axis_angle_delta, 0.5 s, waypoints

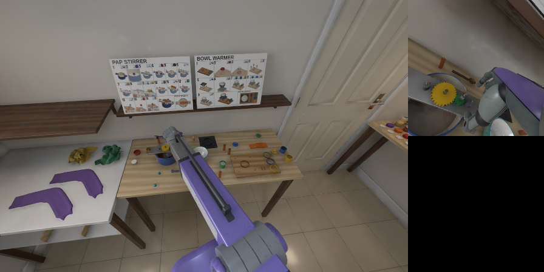R 773 3 143, 8 4 -100, 88 -47 5, 38, tips 15 8 116, 15 87 118, 6 36 86, -8 31 78, -18 32 70. Base. Camera 31 136 892, 66 -31 -69, -43 -90 0

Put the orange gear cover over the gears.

position: -3.5 -12.2 -1.0; rotation: -0.24 0.46 0.85 1.8; gripper: 2.9; thumb: 0.0 0.4 -0.8; index: 0.0 -0.5 -0.8; middle: 0.0 0.0 0.1; ring: -0.1 0.0 0.0; little: 0.0 0.0 0.1
